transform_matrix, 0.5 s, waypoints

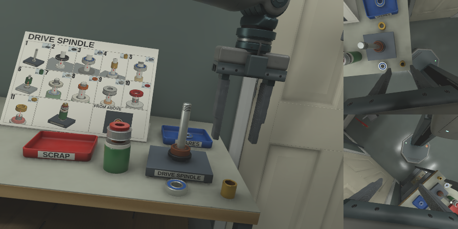R 371 -239 1243, 0 0 -100, 0 100 0, 128. L 400 141 1013, 1 0 -100, -55 -84 0, 66. Base. Camera 79 562 1173, 76 -60 -26, -59 -80 13
right matrix: -1.000 0.000 -0.003 0.371 0.000 1.000 0.001 -0.239 0.003 0.001 -1.000 1.243; gripper: 0.128
left matrix: 0.835 -0.550 0.006 0.400 -0.550 -0.835 -0.001 0.141 0.005 -0.002 -1.000 1.013; gripper: 0.066
base: 0.000 0.000 0.000

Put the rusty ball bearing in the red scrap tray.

right matrix: -1.000 0.000 -0.002 0.372 0.000 1.000 0.002 -0.239 0.002 0.002 -1.000 1.244
left matrix: 0.834 -0.552 0.001 0.512 -0.552 -0.834 0.003 0.158 0.000 -0.003 -1.000 1.083
